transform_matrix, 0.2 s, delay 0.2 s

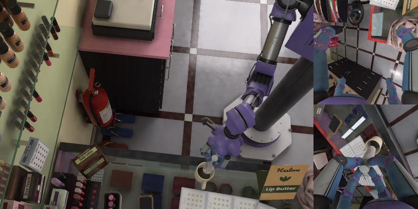R 701 -166 253, 35 2 -94, -58 79 -20, 21, tips 0 -21 177, 19 0 177, 0 19 177, -21 -1 178. L 474 417 483, 54 20 -82, -13 -94 -31, 195, tips 0 110 179, 110 0 179, 0 -110 179, -110 0 179. Camera 1099 -205 1555, -33 -20 -92, -57 82 2
right matrix: -0.734 -0.582 0.350 0.701 -0.616 0.788 0.019 -0.166 -0.287 -0.202 -0.937 0.253; gripper: 0.021; thumb: 0.000 -0.021 0.177; index: 0.019 0.000 0.177; middle: 0.000 0.019 0.177; ring: -0.021 -0.001 0.178
left matrix: 0.832 -0.126 0.540 0.474 -0.272 -0.942 0.198 0.417 0.484 -0.312 -0.818 0.483; gripper: 0.195; thumb: 0.000 0.110 0.179; index: 0.110 0.000 0.179; middle: 0.000 -0.110 0.179; ring: -0.110 0.000 0.179

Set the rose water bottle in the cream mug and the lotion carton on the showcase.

right matrix: -0.738 -0.585 0.335 0.705 -0.616 0.788 0.019 -0.167 -0.275 -0.192 -0.942 0.238; gripper: 0.006; thumb: -0.001 -0.010 0.171; index: -0.006 0.000 0.161; middle: 0.002 -0.001 0.165; ring: 0.000 -0.001 0.166
left matrix: 0.832 -0.126 0.541 0.474 -0.271 -0.942 0.197 0.417 0.485 -0.311 -0.818 0.483
